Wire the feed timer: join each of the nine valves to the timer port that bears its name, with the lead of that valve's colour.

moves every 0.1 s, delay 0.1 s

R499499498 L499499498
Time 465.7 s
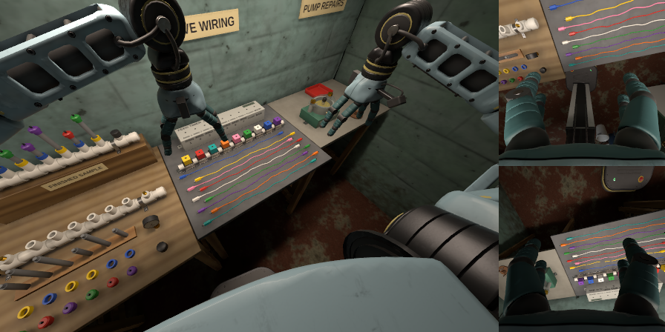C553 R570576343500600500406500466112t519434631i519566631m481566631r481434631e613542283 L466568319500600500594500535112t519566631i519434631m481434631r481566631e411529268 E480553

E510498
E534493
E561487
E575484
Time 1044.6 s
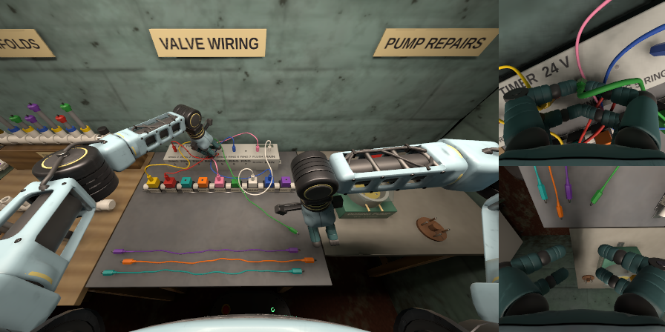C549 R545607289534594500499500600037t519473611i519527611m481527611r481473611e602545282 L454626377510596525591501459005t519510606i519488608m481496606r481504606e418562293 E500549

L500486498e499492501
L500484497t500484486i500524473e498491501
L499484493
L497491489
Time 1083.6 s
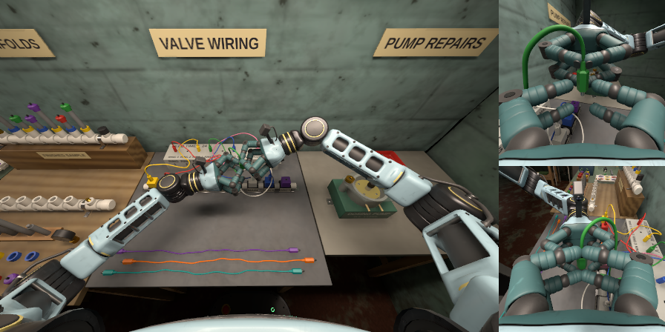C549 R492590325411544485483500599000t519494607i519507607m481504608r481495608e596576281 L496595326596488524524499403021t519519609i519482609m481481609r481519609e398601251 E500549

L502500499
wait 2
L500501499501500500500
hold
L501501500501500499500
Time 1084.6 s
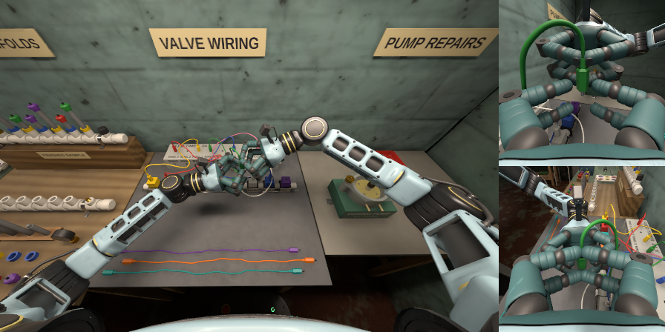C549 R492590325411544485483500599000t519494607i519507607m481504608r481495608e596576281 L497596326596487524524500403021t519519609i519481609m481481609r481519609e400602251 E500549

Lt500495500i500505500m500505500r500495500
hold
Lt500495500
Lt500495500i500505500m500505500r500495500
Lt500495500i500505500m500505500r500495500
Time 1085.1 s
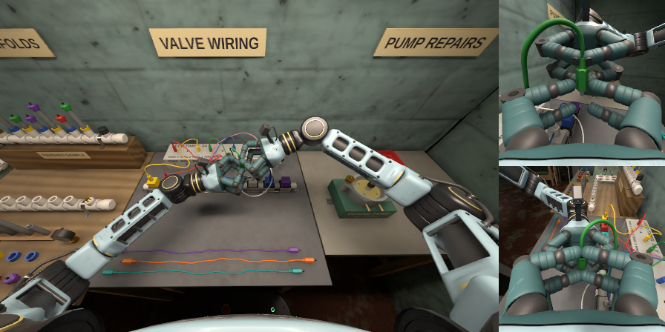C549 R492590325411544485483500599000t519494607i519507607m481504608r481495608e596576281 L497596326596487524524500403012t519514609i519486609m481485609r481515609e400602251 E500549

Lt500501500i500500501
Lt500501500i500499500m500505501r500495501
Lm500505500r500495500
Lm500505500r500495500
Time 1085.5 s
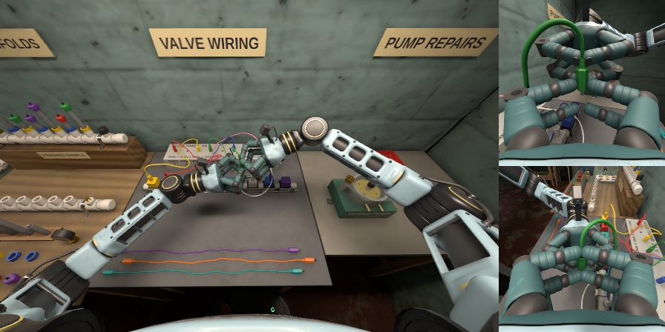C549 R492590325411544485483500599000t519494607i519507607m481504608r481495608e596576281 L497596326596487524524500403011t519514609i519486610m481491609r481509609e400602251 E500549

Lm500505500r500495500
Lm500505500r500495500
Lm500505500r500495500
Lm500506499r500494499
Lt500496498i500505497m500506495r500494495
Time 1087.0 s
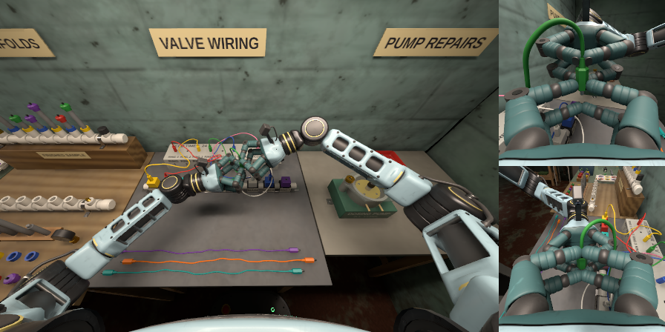C549 R492590325411544485483500599000t519494607i519507607m481504608r481495608e596576281 L497596326596487524524500403007t519512609i519489608m481494610r481506610e400602251 E500549

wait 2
Rt500510492i500485486m500485486r500515486
Rt500501497i500495494m500496494r500505494
Rt500491501i500507500m500509500r500491500
Rt500488502i500512502m500514502r500486502
Rt500488502i500514503m500513502r500487502
Rt500494501i500509502 Lt500498499
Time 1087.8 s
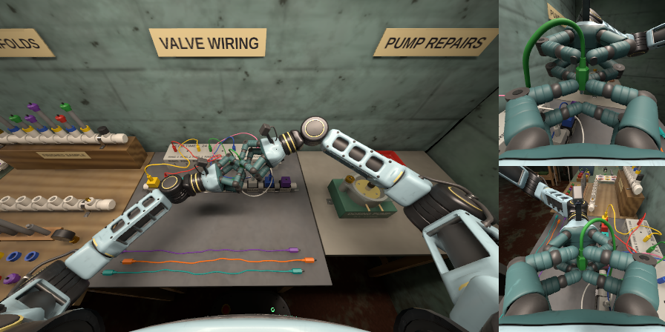C549 R492590325411544485483500599013t519485609i519514608m481513608r481487608e596576281 L497596326596487524524500403005t519511608i519490607m481494610r481506610e400602251 E500549

Ri500504501 Li500502499m500507495r500493495
Lt500498499i500502499
Li500503499m500508494r500492494
Ri500499500 Lt500498499i500503499m500509494r500491494
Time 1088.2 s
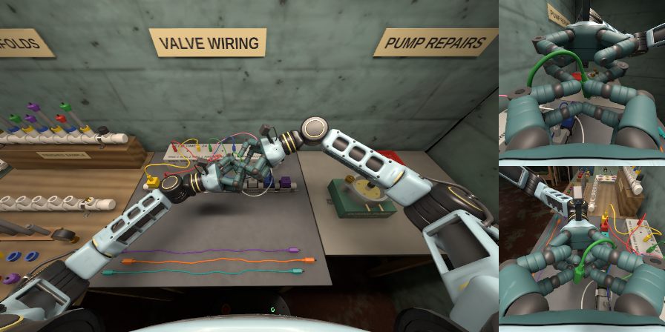C549 R492590325411544485483500599023t519480609i519520609m481519609r481481609e596576281 L497596326596487524524500403000t519509607i519492606m481494610r481506610e400602251 E500549

Lt500498499i500503499m500510493r500490493
Lt500498499i500503499r500489493
Lt500498499i500503498m500511492r500489492
R500499499 Lt500497499i500504498m500512492r500488492
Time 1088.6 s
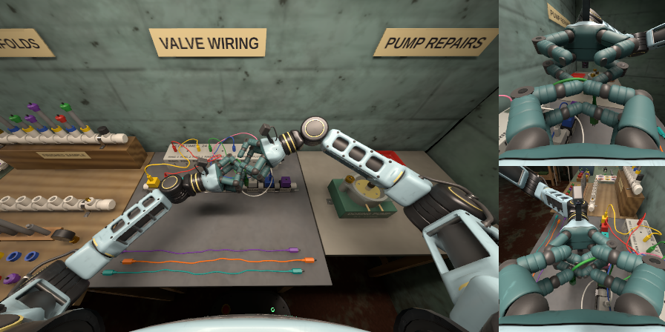C549 R492590325411544485483500599022t519481609i519519609m481519609r481481609e596576281 L497596326596487524524500403000t519507607i519494606m481495610r481505610e400602251 E500549

Lt500497498i500504497m500513490r500488490
Lt500497498r500487490
Lt500496498i500505497m500514489r500486489
Li500506496r500485488
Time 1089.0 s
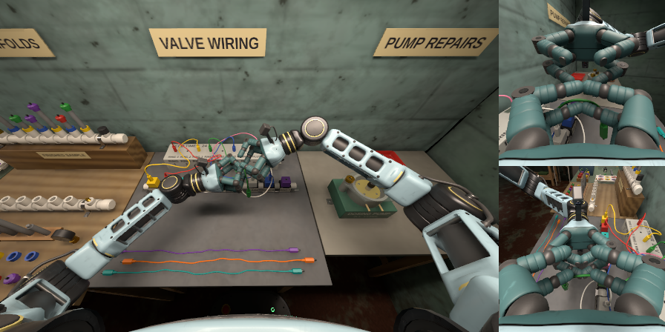C549 R492590325411544485483500599022t519481609i519519609m481519609r481481609e596576281 L497596326596487524524500403000t519507606i519495606m481495611r481505611e400602251 E500549

Lt500496498m500515488
Lt500495497i500507495m500516487r500484487
Lt500495496m500514487r500486487
Lt500495496i500508494
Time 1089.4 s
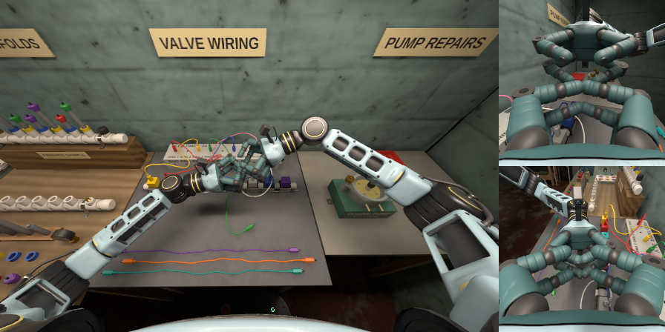C549 R492590325411544485483500599022t519481609i519519609m481519609r481481609e596576281 L497596326596487524524500403000t519506607i519495606m481495611r481505611e400602251 E500549

Lt500496497i500506495m500512488r500488488
Lt500500499i500501499m500507493r500493493
Lt500503502i500496502m500501497r500499497
R503498498t500502499i500497499m500498499r500503499 L497499498t500504502i500495503m500499498r500501498
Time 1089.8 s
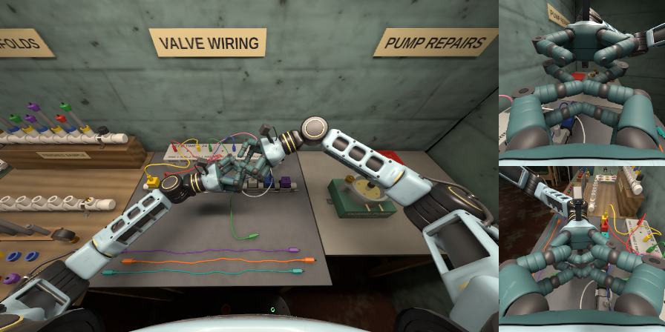C549 R492590325411544485483500599022t519481609i519519609m481519609r481481609e596576281 L497596326596487524524500403000t519507607i519494606m481494610r481506610e400602251 E500549

R507496497t500506496i500491495m500491495r500509495 L491499497t500507502i500492503m500493499r500507499
R512495495500500499500t500503499i500496498m500496498r500504498 L482498495500500501500t500510501i500489502m500487500r500513500
R516496493501500496500t500507496i500490494m500490494r500510494 L473497492500500502500t500510501i500489501m500486500r500514500
R516500490502500492500t500499503i500503503m500502503r500498503 L468497492499500505500
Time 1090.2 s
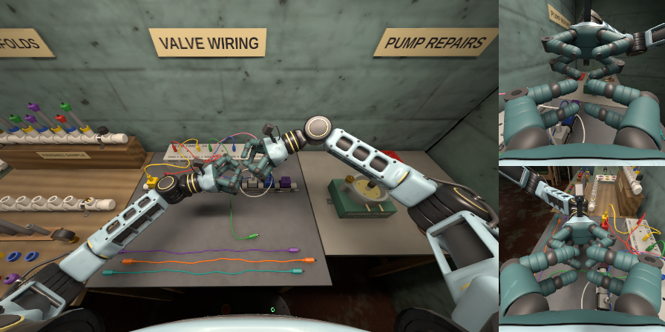C549 R495589324412545485483500599011t519485607i519513606m481513606r481487606e598575280 L492595325596488524524500403017t519517609i519484609m481484609r481516609e397601248 E500549

R514506487503499487500t500499502r500497503 L466498492498500509500t500503500i500496500m500495500r500505500
R510514485504499483500t500497503 L469499493497500513500i500499500
R506520483504498479500 L474499495495500517500
R503523482505499477500i500501500 L478500497495500520500m500501500r500499500
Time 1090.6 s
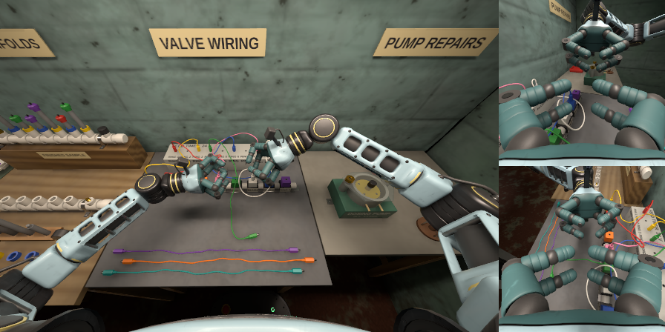C549 R499593320421559486482499598015t519484609i519516609m481515609r481485609e601571279 L482595323597501524524500403024t519520609i519480609m481479609r481521609e387592245 E500549

R502525482505499476500 L481500498494500522500
R502525481505499476500 L481501498494500523500t500499500
R502526481505499476500 L481500498494499523500i500501500m500501500r500499500
R501526481506499475500 L481501498494499524500
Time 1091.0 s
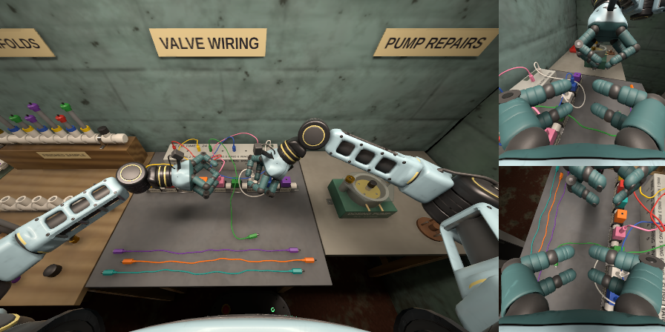C549 R500601314439579489480499598016t519484609i519516609m481516609r481484609e599567282 L476596323594526523525499403023t519519609i519480609m481480609r481520609e380578248 E500549

R501526482506499475500e483487516 L482500498494499524500
R501526482506498475500 L482501499494500524500
R502526482505499476500 L482501499494500523500
R502526481505499476500 L482501499494500523500
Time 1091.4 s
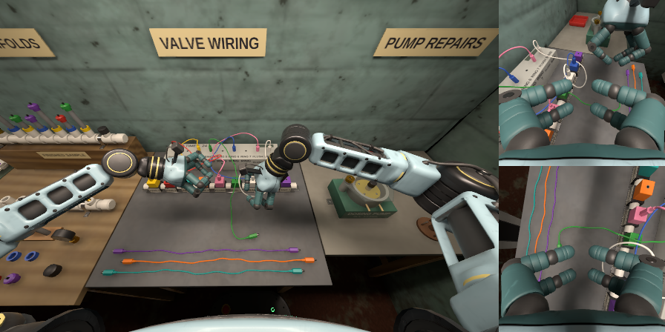C549 R500610309463593494478498598016t519484609i519516609m481516609r481484609e593564288 L470597322583551521525499403022t519519609i519481609m481481609r481519609e377570250 E500549

R501526481505499476500 L482500499495499523500
R501526481506499476500 L483500499495499523500
R501526482506499475500 L484501499495499522500
R502526482506499475500 L486501498495499519500
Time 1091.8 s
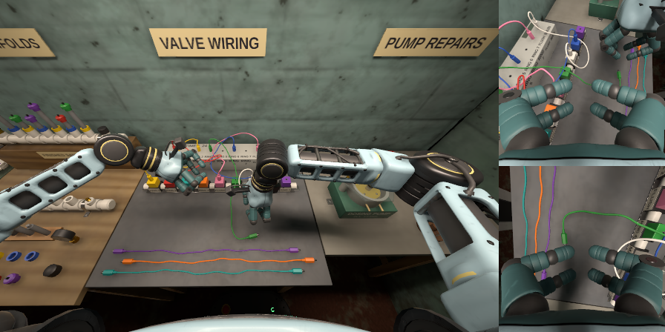C549 R501619303489599499477498597016t519484609i519516609m481516609r481484609e583563293 L464598322568571518526500403022t519519609i519481609m481481609r481519609e378567254 E500549

R502526483506499476500 L489500499496499515500e504495513
R503526483506498476500 L493499499498500511500
R503526484505499476500e455503508 L497499499499500506500
R504525485505499476500e454502506
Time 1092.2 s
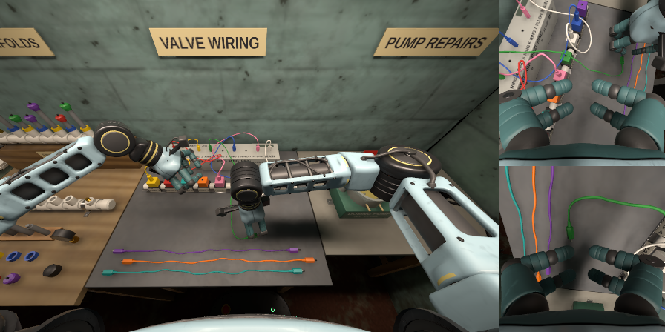C549 R503628298516599505475499597016t519484609i519516609m481516609r481484609e570563296 L461598322557580516526500404022t519519609i519481609m481481609r481519609e379566257 E500549

R504524486505499478500e456504503
R504520488505499481500e462507500
R503515490504499485500
R502510493503499490500
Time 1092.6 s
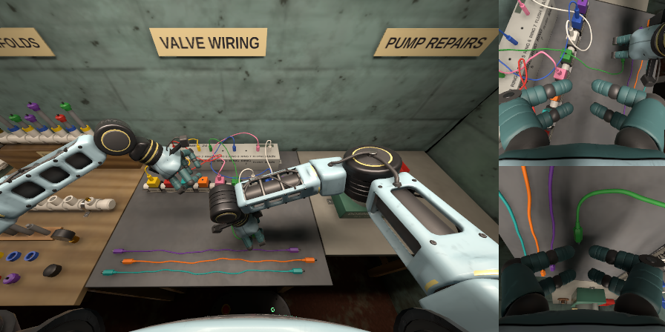C549 R504635294538592510474500597016t519484609i519516609m481516609r481484609e557565297 L460598322557581516527500404022t519519609i519481609m481481609r481519609e379566257 E500549

hold
R501502497
hold
hold
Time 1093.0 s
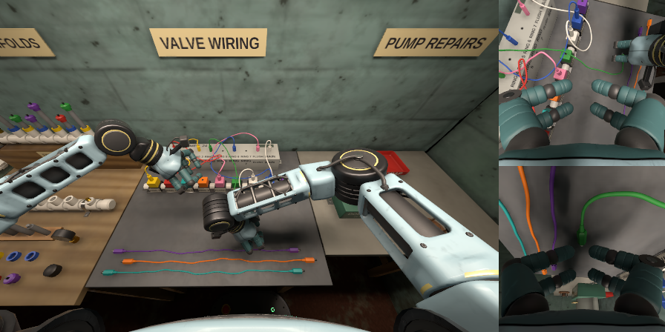C549 R504636294542590512473500596016t519484609i519516609m481516609r481484609e554566297 L461599322557581516526500404022t519519609i519481609m481481609r481519609e379566257 E500549

R499505498
R498510497
R497517497
R496520497500501500500
R497521497
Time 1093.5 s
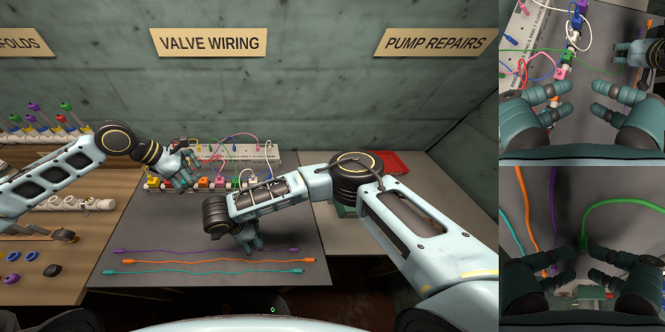C549 R503640293542590512474500596016t519484609i519516609m481516609r481484609e552569296 L460599322557581516527500404022t519519609i519481609m481481609r481519609e379566257 E500549

R499518498
R500513498
R500509499
hold
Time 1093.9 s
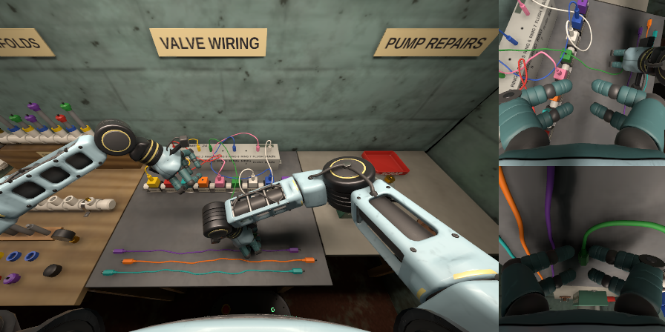C549 R503645293543590511474500597015t519484609i519516608m481516609r481484609e551571295 L461599322557581516527500404022t519519609i519481609m481481609r481519609e379566257 E500549

R501505500
Ri500501502
Rt500499502
hold
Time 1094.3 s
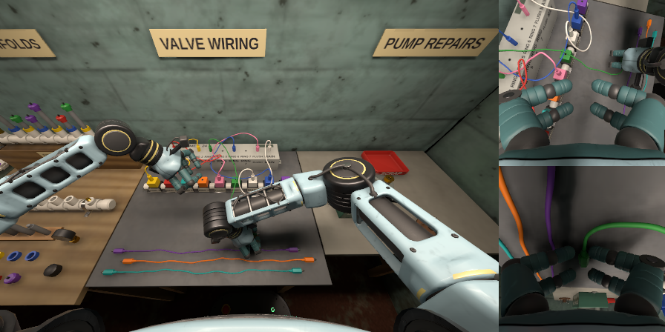C549 R503646293541590511474500597015t518485608i519515608m481516609r481484609e551571296 L460599322557581516526500404022t519519609i519481609m481481609r481519609e379566257 E500549

Rt500498503i500501503
Rt500503502i500497502m500495500r500505500
hold
Rt500504501i500496501m500495500r500505500
Rt500504501i500496501m500495500r500505500
